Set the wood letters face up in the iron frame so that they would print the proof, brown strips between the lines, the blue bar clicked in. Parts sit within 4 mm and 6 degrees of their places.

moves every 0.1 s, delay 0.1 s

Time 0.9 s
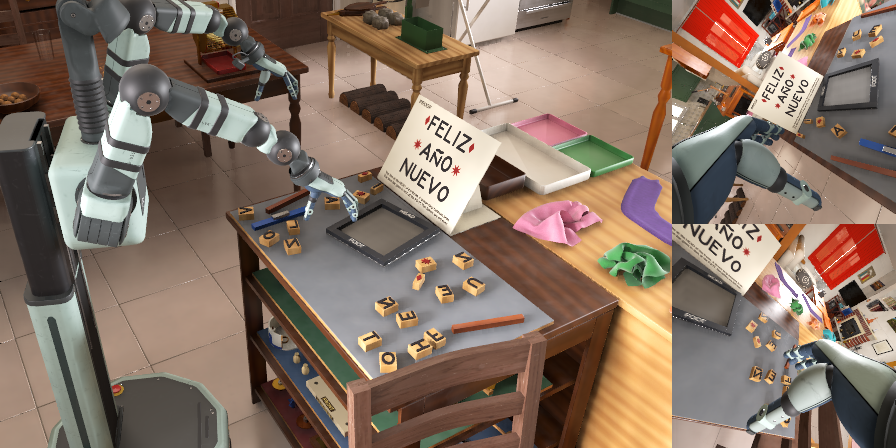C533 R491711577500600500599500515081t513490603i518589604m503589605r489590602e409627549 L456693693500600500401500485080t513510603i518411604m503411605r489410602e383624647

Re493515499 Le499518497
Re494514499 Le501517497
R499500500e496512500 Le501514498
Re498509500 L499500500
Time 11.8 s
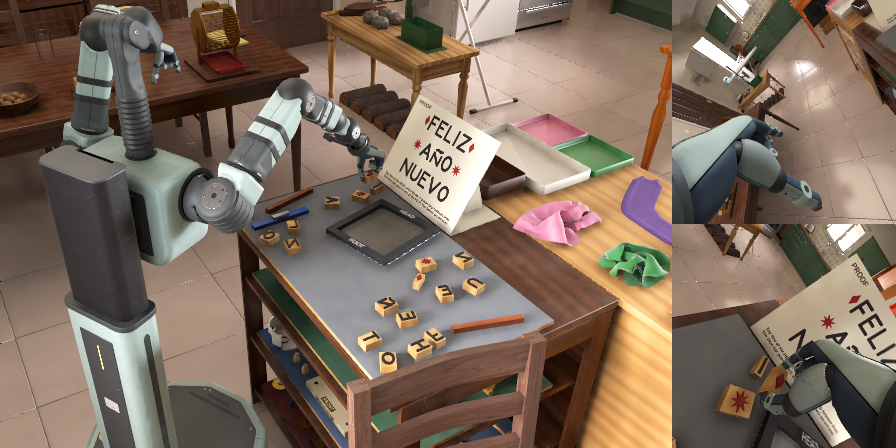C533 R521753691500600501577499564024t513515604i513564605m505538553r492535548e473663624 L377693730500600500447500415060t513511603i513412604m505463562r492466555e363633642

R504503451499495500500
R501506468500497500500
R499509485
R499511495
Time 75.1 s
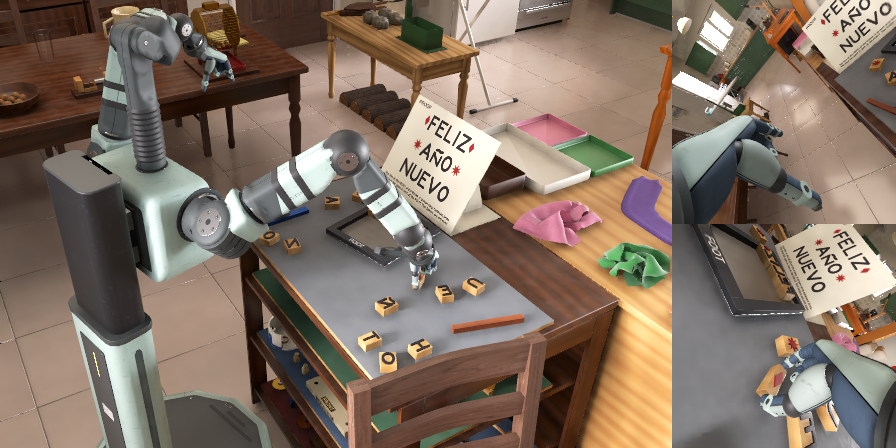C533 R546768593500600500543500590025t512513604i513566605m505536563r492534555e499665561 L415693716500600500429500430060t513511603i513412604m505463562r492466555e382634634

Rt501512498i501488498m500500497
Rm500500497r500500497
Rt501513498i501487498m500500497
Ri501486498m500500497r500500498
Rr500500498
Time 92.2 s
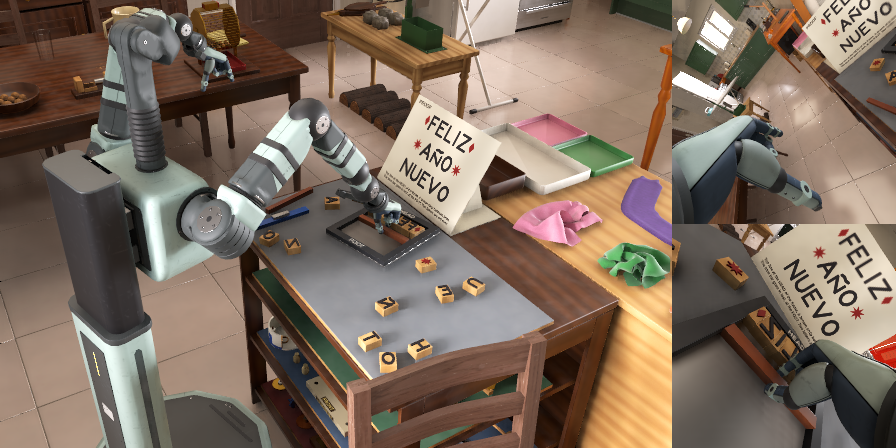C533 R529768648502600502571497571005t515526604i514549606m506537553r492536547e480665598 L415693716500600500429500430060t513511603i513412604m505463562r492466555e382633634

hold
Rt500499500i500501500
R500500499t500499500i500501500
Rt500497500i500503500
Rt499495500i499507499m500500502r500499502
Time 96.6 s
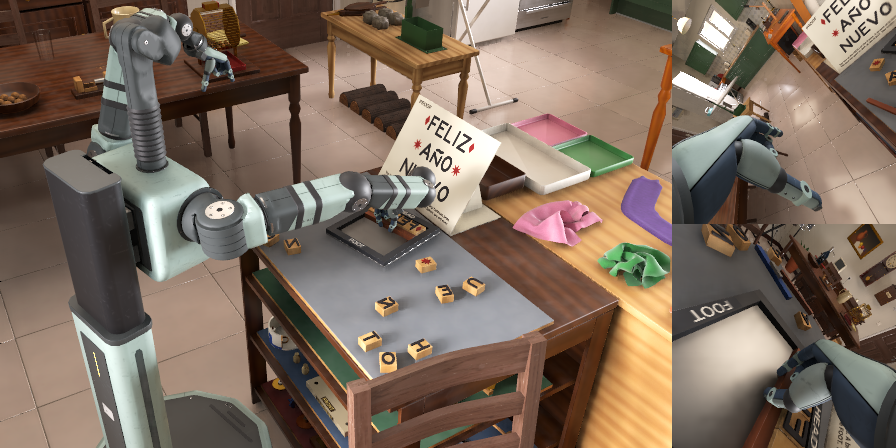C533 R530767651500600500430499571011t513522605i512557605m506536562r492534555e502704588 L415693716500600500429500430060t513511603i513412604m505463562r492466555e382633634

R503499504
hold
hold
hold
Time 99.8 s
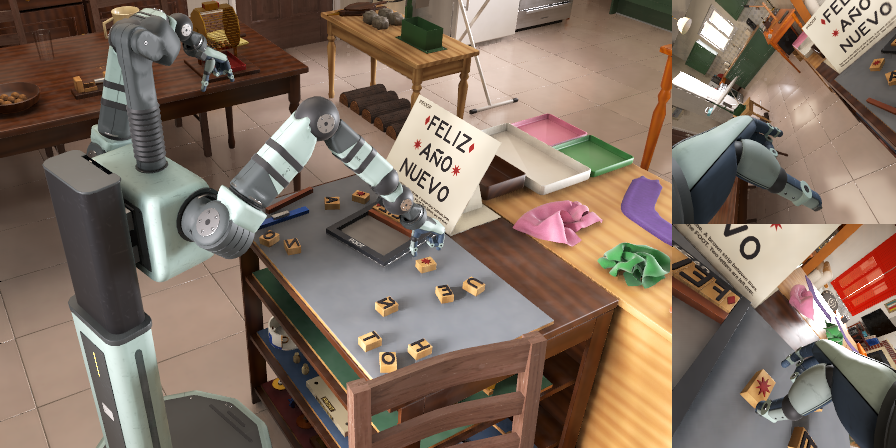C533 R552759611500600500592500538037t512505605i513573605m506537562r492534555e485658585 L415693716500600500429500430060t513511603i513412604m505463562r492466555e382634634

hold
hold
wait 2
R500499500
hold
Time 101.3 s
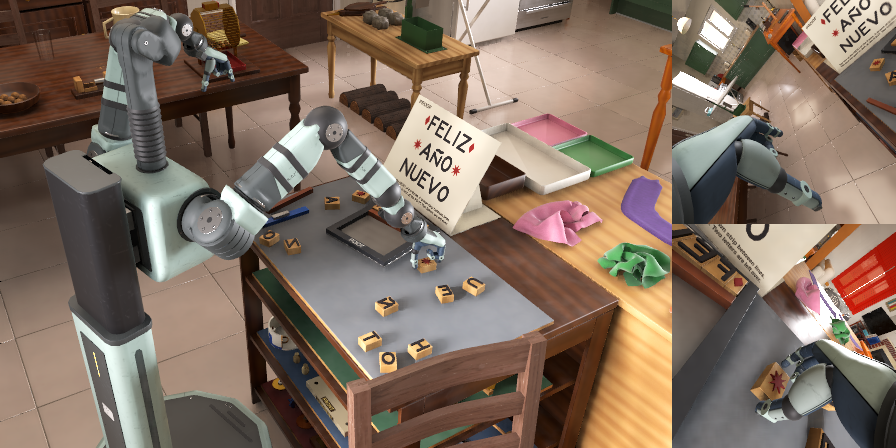C533 R553768610500600500593500538037t512505605i513573605m506537562r492534555e488664587 L415693716500600500429500430060t513511603i513412604m505463562r492466555e382634634

Rt501502500i500499500
Rt501506500i500495500
Rt500509500i500492500
Rt500511500i500490500
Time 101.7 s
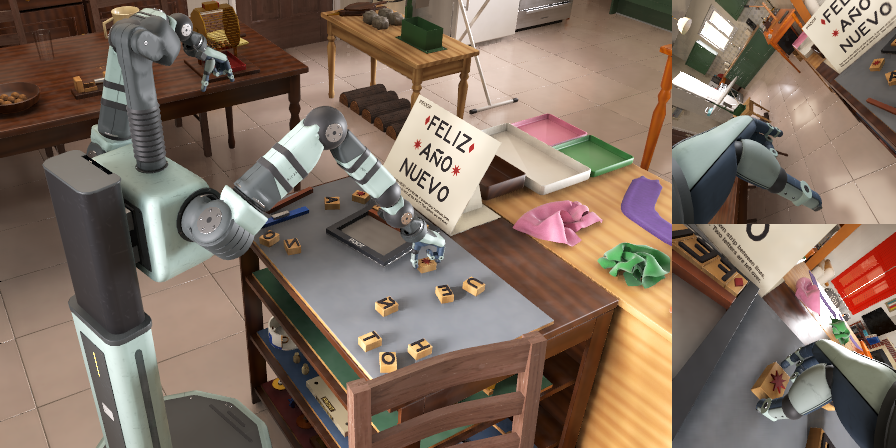C533 R553768610500600500593500538032t513509605i513570605m506537562r492534555e488664587 L415693716500600500429500430060t513511603i513412604m505463562r492466555e382634634

Rt500502500i500497500
Rt501506499i501494499m500500499r500500499
Rt501511498i501489498m500500497r500500497
Rt501512498i501488498
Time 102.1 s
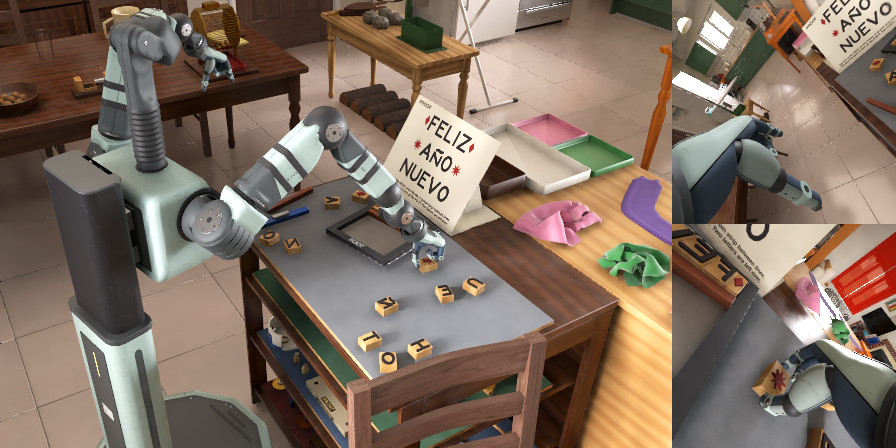C533 R553768610500600500593500538025t513513605i513565605m506537562r492534555e488664587 L415693716500600500429500430060t513511603i513412604m505463562r492466555e382634634

Rt500513498i501487498m500500497
Rm500500497r500500498
Rr500500498
Rt501513498m500500497r500500498
hold
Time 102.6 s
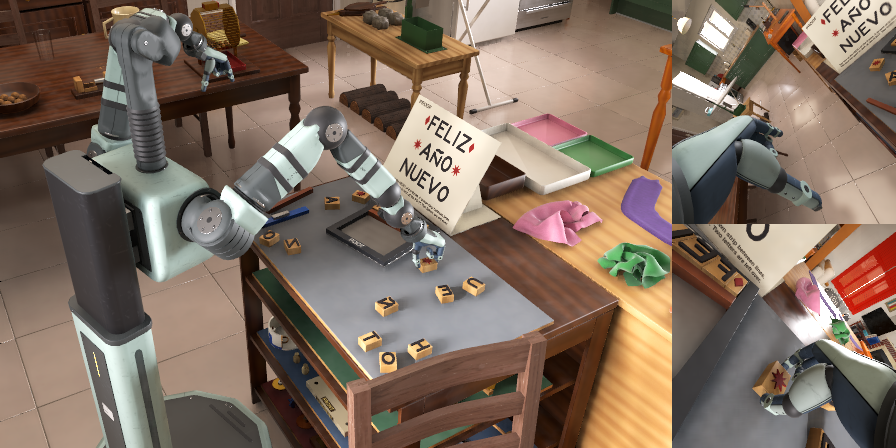C533 R553768610500600500593500538023t512514604i513564605m506537557r492534551e488664587 L415693716500600500429500430060t513511603i513412604m505463562r492466555e382634634

R499497499m500500498r500500498
R499487499
R498476501m500501498r500501498
R494469506500499500500
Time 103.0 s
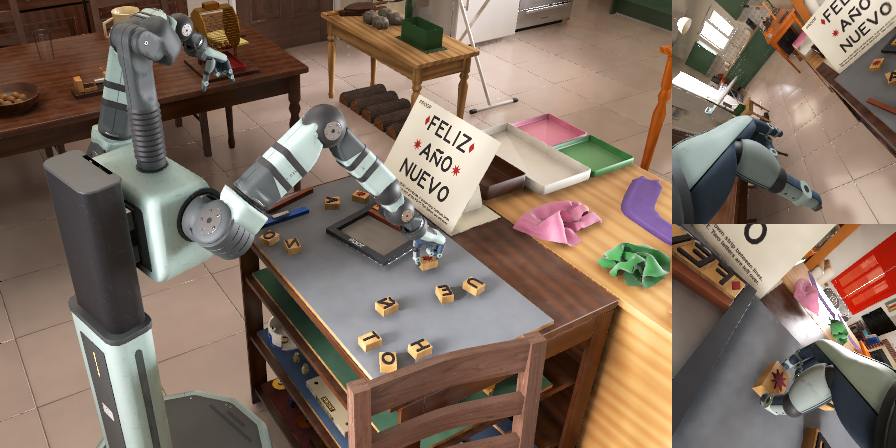C533 R553765610500600500593500538023t512514604i513564605m506537554r492534549e488663586 L415693716500600500429500430060t513511603i513412604m505463562r492466555e382634634

R488468513500497500500
R477475528500494500500
R467485543500491500500r500501499
R461494549500489500500
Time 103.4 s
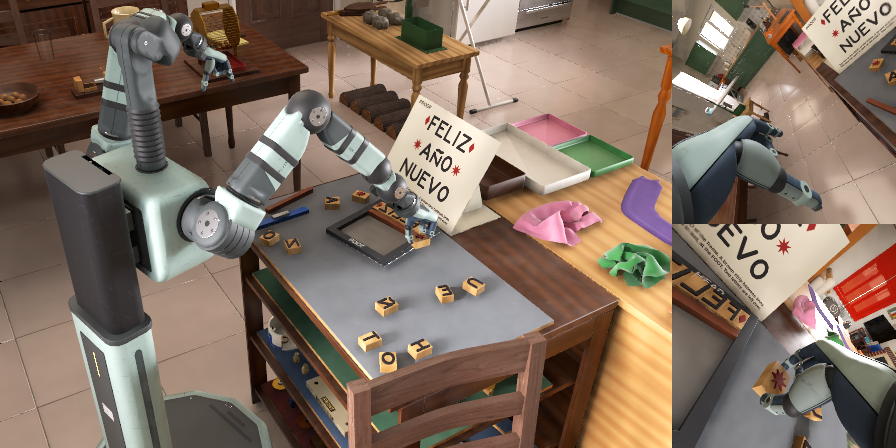C533 R548754617500600500591500542024t512515604i513564605m506538553r492535548e480655587 L415693716500600500429500430060t513511603i513412604m505463562r492466555e382634634

R458498551500488500500
R458500549500488500500
R458501547500488500500
R463501545501488500500
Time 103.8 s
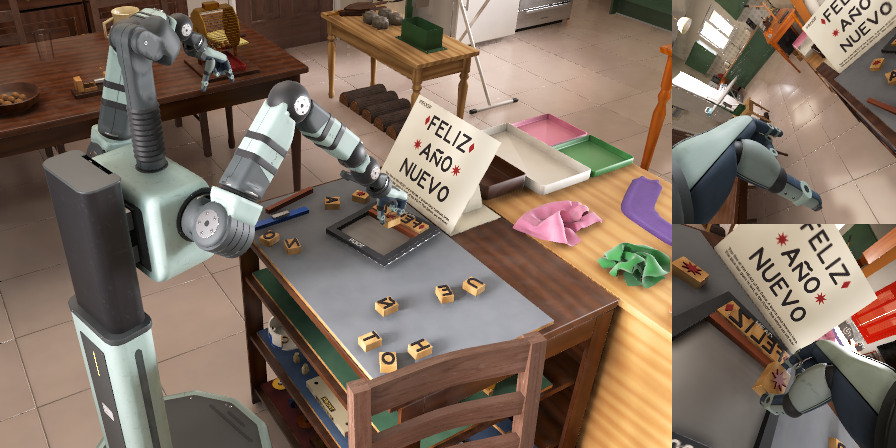C533 R529753641500600500581500558024t512515604i513564605m506538553r492536547e470654595 L415693716500600500429500430060t513511603i513412604m505463562r492466555e382634634

R468501543501489501500e493507512
R475504533500492501500e500507508
R483506521500495500500e504507506
R491509509501498500500e507507503
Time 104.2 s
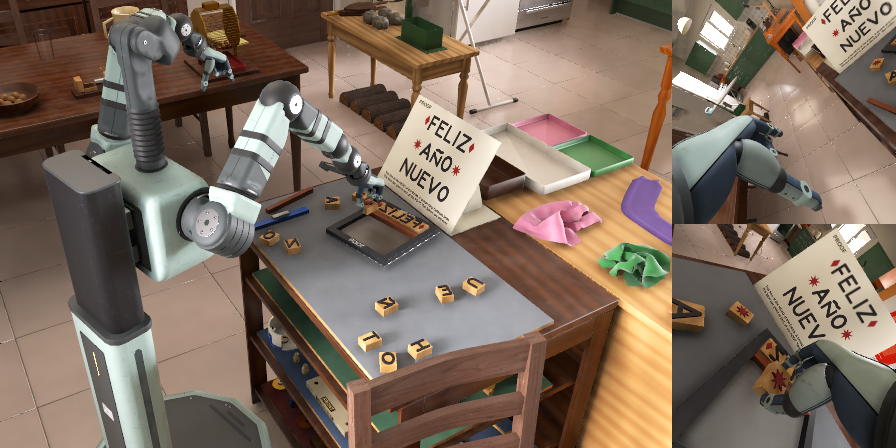C533 R517754657500600500572500569024t512515604i513564605m506538553r492536547e465656601 L415693716500600500429500430060t513511603i513412604m505463562r492466555e382634634

R496510502e509507501
R499507499e507506501
hold
R500500498
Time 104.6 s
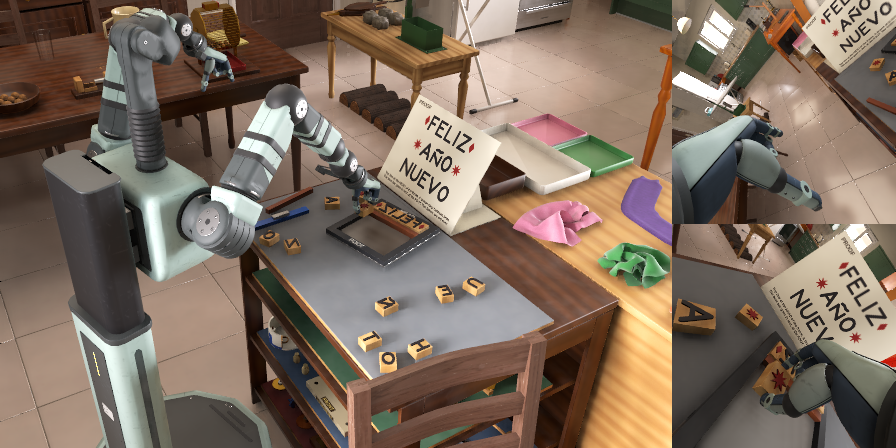C533 R515758659500600500572500570024t512515604i513564605m506538553r492536547e468658602 L415693716500600500429500430060t513511603i513412604m505463562r492466555e382633634

hold
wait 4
R500500498
hold
hold
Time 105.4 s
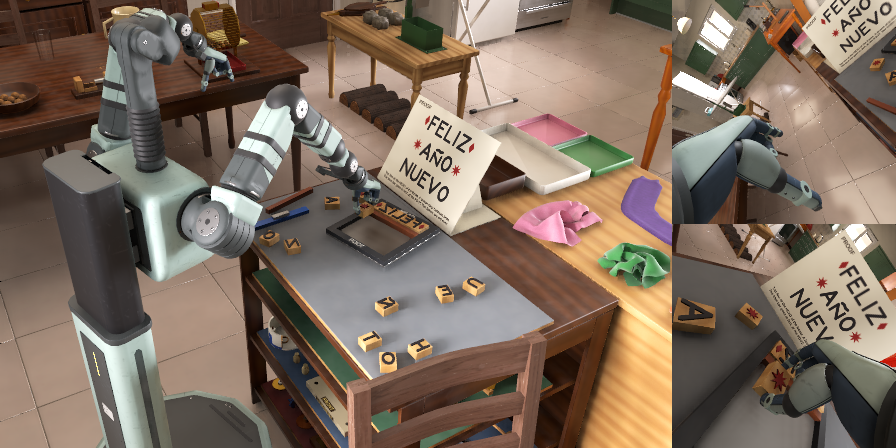C533 R515758659500600501572500570024t512515604i513564605m506538553r492536547e468658602 L415693716500600500429500430060t513511603i513412604m505463562r492466555e382633634

hold
R500509499500501500500
R500517499500502501500
R500517499
R500512499
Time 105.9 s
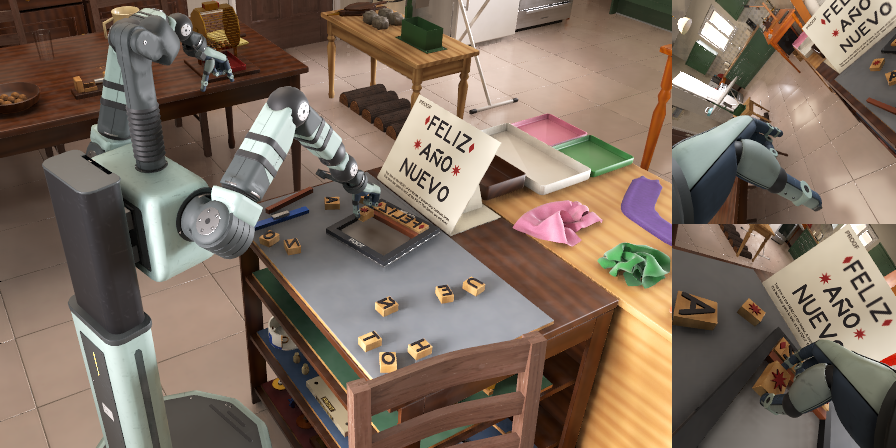C533 R515762658499600500573500569024t512515604i513564605m506538553r492536547e469661603 L415693716500600500429500430060t513511603i513412604m505463562r492466555e382633634

R497506501
R494503503
R495503503
R498505500
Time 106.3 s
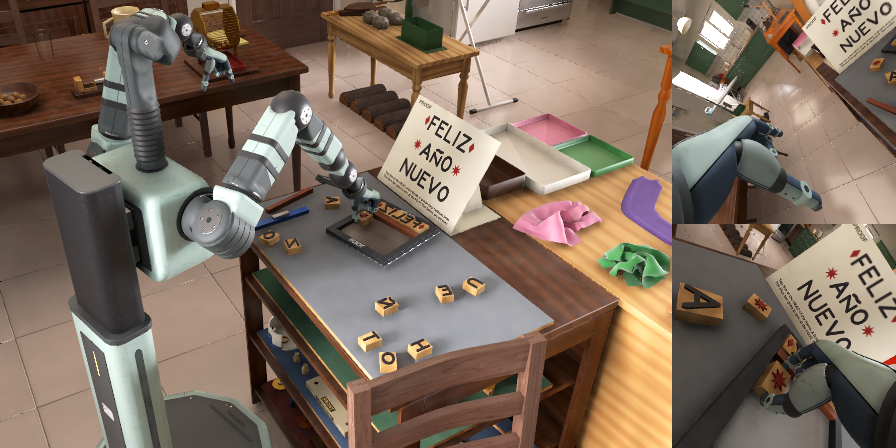C533 R514765659499600500573501568024t512515604i513564605m506538553r492536547e470663605 L415693716500600500429500430060t513511603i513412604m505463562r492466555e382633634

hold
hold
R500500499
hold
hold
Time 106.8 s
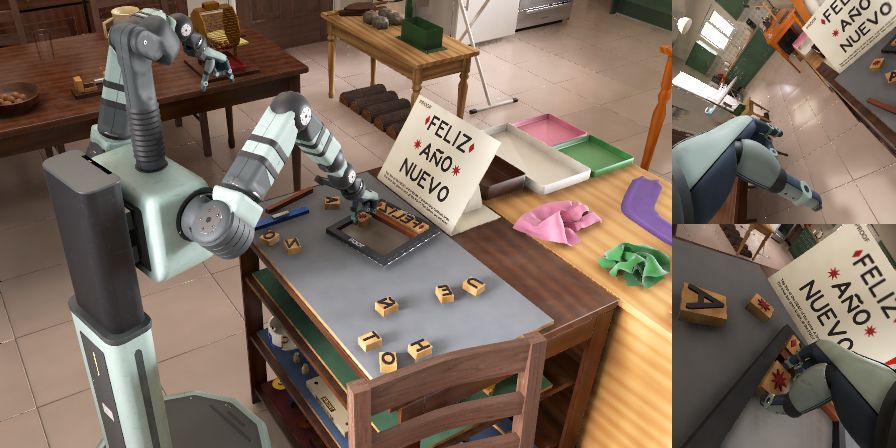C533 R514766660499600501573500568024t512514604i512564605m506538553r492536547e470664605 L415693716500600500429500430060t513511603i513412604m505463562r492466555e382633634

hold
R500499499
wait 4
Rt501506499i501494499
Rt500499500i500500501
Ri500501500
hold
Rt500499500i500501499
Ri500501500
Rt500497500i500503500
hold
Ri500501500m500499503r500499502
Rm500499506r500499504
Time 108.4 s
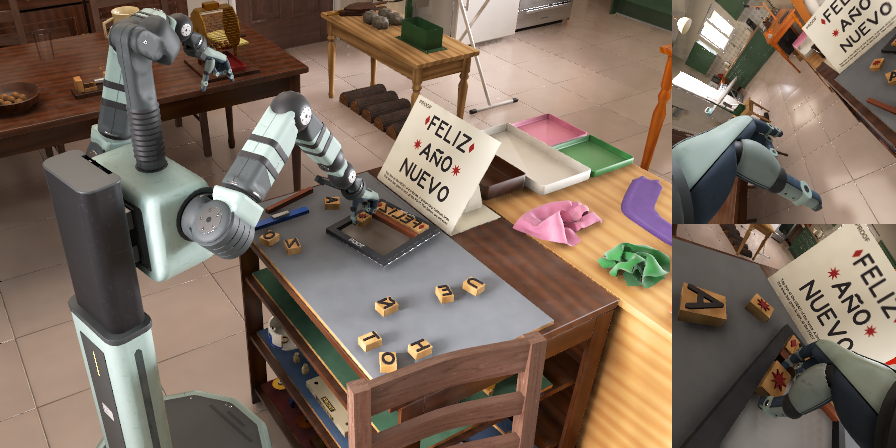C533 R514766660499600500573501568030t512511605i513568605m506538553r492536547e470664605 L415693716500600500429500430060t513511603i513412604m505463562r492466555e382633634

R499493499m500499506r500498506
R498483498m500500505r500499505
R498475495500499500500m500500504r500500504
R499470490
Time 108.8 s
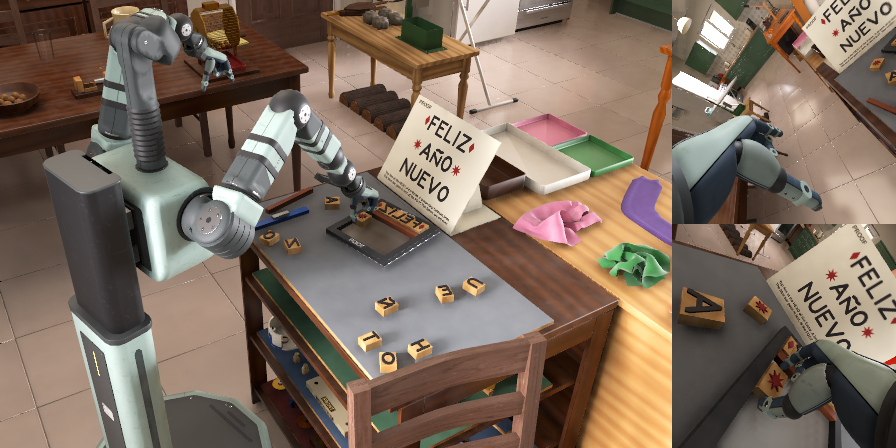C533 R514763660499600500573501568030t512510605i513568605m506536559r492534553e469662604 L415693716500600500429500430060t513511603i513412604m505463562r492466555e382633634

R501471478500497500500
R504476465500495500500r500500501
R506472455500494500500
R506461450500493500500
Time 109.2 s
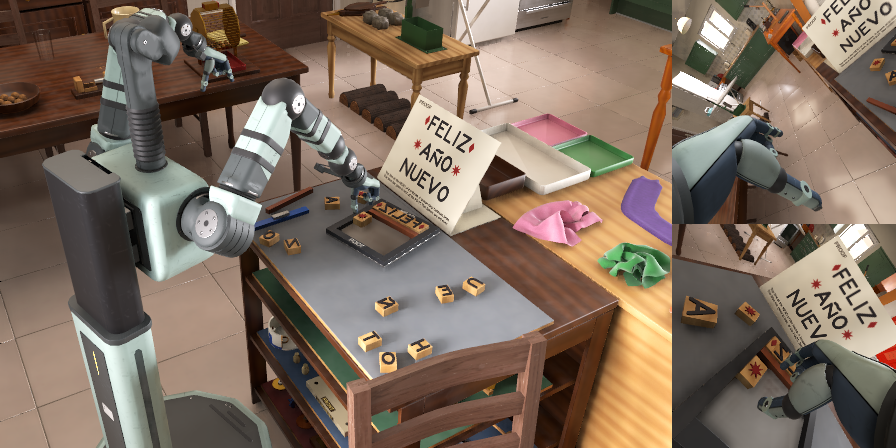C533 R514752651499600500570500571030t512510605i513568605m506536562r492534555e467652595 L415693716500600500429500430060t513511603i513412604m505463562r492466555e382633634

R504450448500492500500
R502444448500492500500
R501450453500493500500
R501462460499495500500
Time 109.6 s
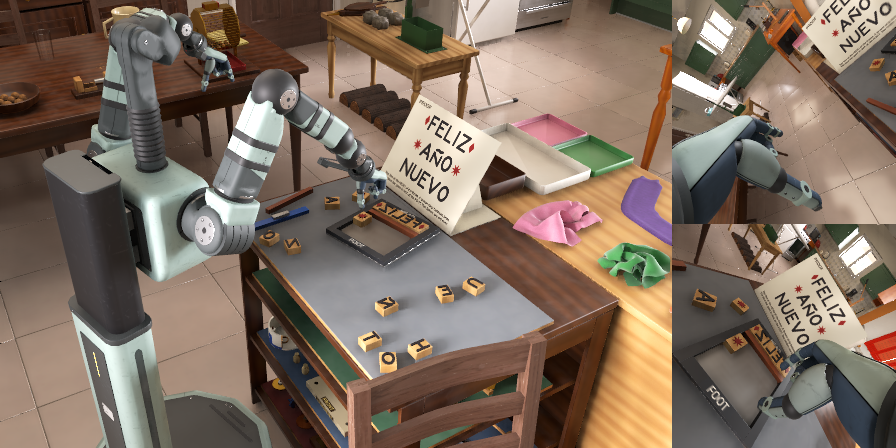C533 R516736632500600501563500578030t512510605i513568605m506536562r492534555e463638572 L415693716500600500429500430060t513511603i513412604m505463562r492466555e382633634

R503471465499496500500e476491488
R503472467499496500500e467494517
R501468465500495500500e468497526
R499466464500494500500e478500518
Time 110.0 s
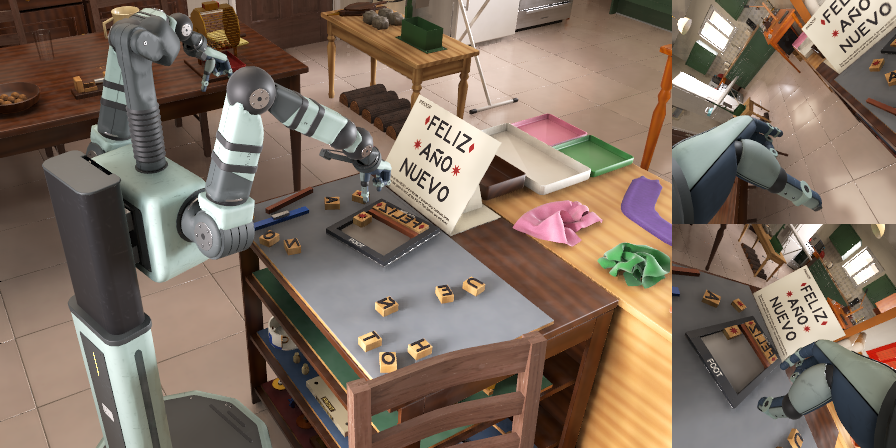C533 R517719614500600500556500583030t512510605i513568605m506536562r492534555e452633565 L415693716500600500429500430060t513511603i513412604m505463562r492466555e382634634

R499472470500495500500e488501509
R500482479500497500500e496501504
R500491490
hold
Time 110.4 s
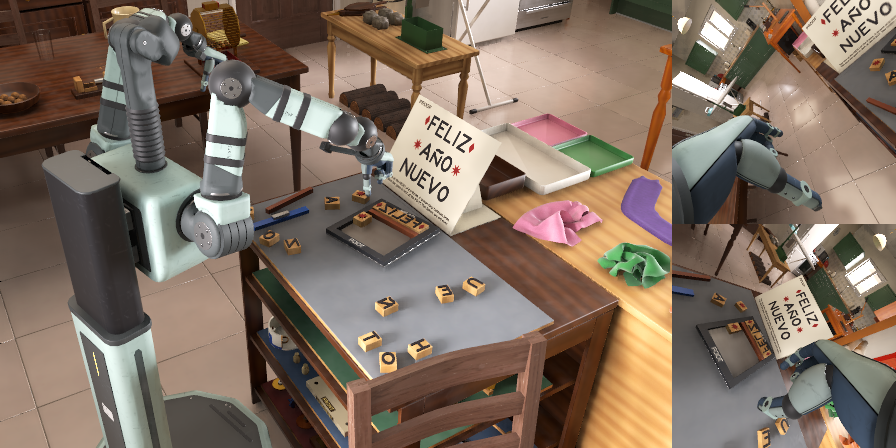C533 R517707602501600500551499586030t512510605i513568605m506536562r492534555e445633570 L415693716500600500429500430060t513511603i513412604m505463562r492466555e382634634

hold
hold
hold
hold
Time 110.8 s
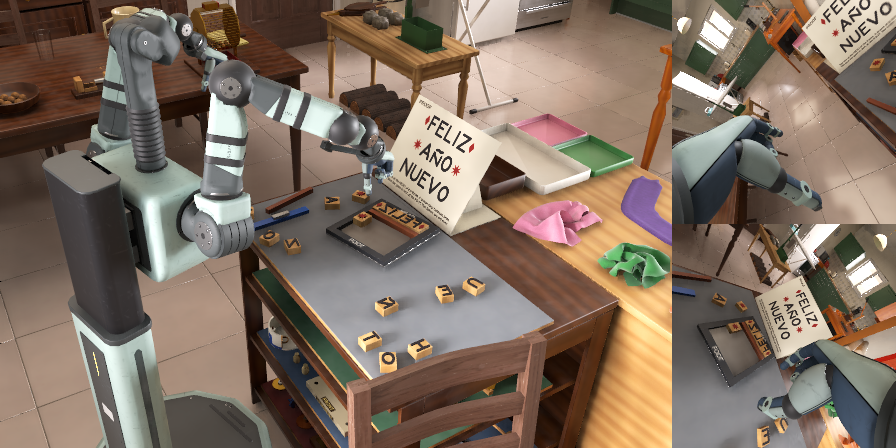C533 R517707601500600500550500586030t512510605i513568605m506536562r492534555e445633570 L415693716500600500429500430060t513511603i513412604m505463562r492466555e382634634

B500498496
B499491483
B498482466
B497474450
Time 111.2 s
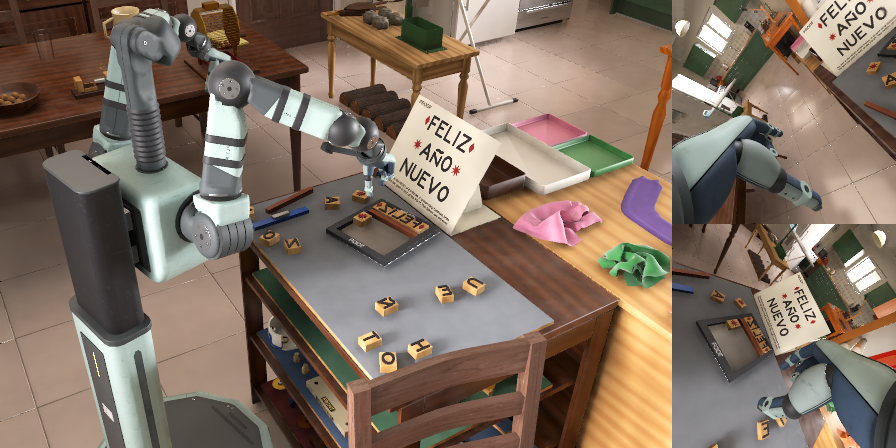C533 R518706596501600500553500585030t512510605i513568605m506536562r492534555e446633568 L420694714500600499427500432060t513511603i513412604m505463562r492466555e384634633

B496469439
B496466434
B496466435
B496469442
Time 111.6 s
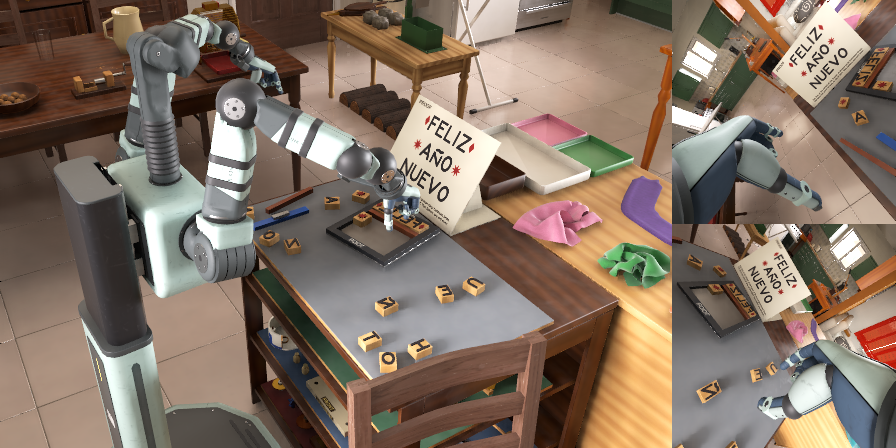C533 R528707560500600500567500574030t512510605i513568605m506536562r492534555e451633548 L453693694500600500416500446060t513511603i513412604m505463562r492466555e400634622

B497476454
B498485470
B500493486
B502494487
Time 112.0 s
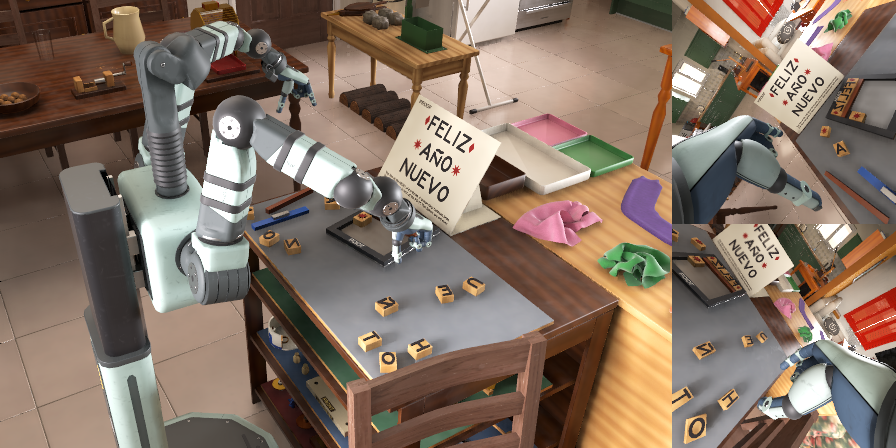C533 R531707535500600501576500565030t512510605i513568605m506536562r492534555e452633531 L471693677500600501410500457060t513511603i513412604m505463562r492466555e412634612

B504488474
B505478457
R503502492 B506470443
B507466435
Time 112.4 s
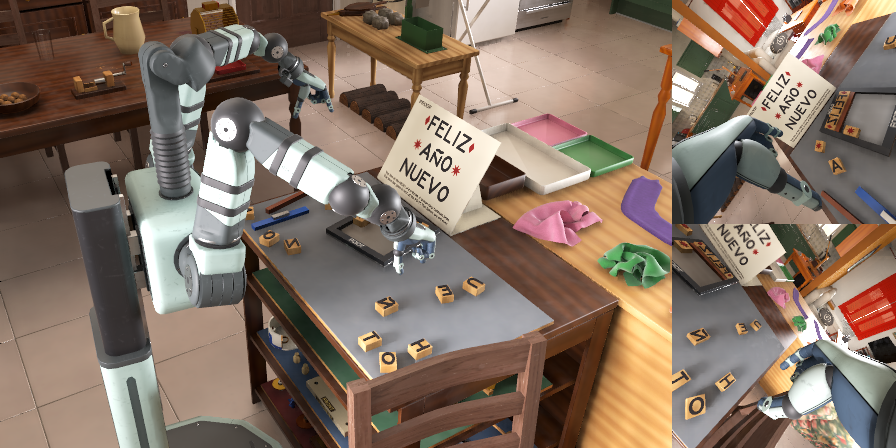C533 R532706521500600499581500558030t512510605i513568605m506536562r492534555e453633523 L485694668500600499406500465060t513511603i513412604m505463562r492466555e420634607

B507465433
B507467438
B506473449
B504481462
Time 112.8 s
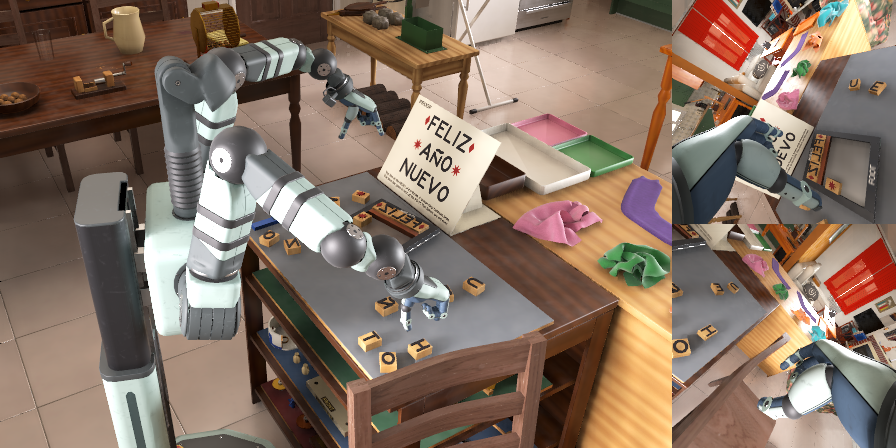C533 R531707483500600500591500542030t512510605i513568605m506536562r492534555e454633501 L513693635500600500401500483060t513511603i513412604m505463562r492466555e437634590

B502490479
hold
hold
hold
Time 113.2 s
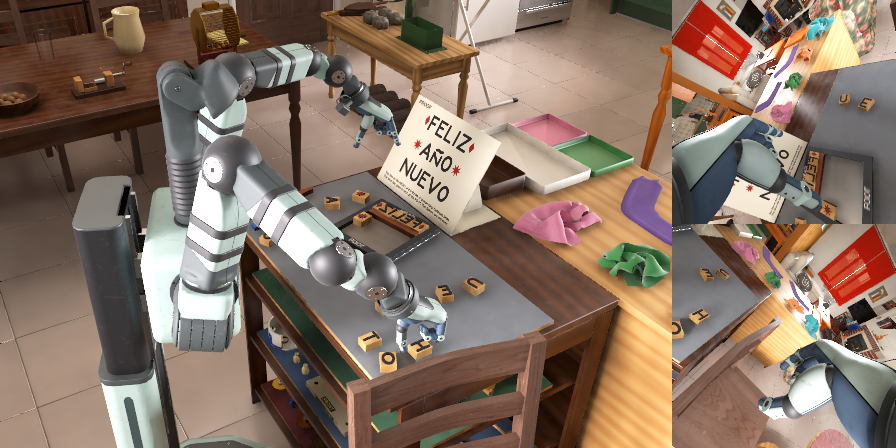C533 R529707473500600500593500537030t512510605i513568605m506536562r492534555e453633493 L520693626500600500401500489060t513511603i513412604m505463562r492466555e443634583

hold
hold
hold
hold
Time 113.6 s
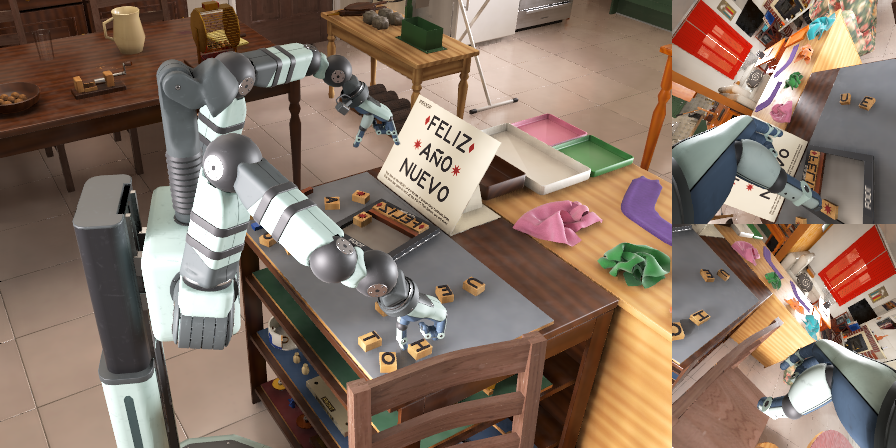C533 R529707474500600500593500537030t512510605i513568605m506536562r492534555e453633493 L520693627500600500401500488060t513511603i513412604m505463562r492466555e443634583

hold
hold
hold
L499502495500502500500t500498501i499500500
